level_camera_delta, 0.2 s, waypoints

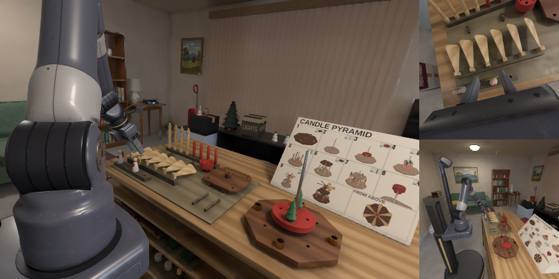R -261 294 762, 31 87 39, 79 0 -62, 46. Base. Camera 1287, 2 30 95, 100 -7 0

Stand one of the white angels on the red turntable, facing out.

R500503500500500500500 B500500500
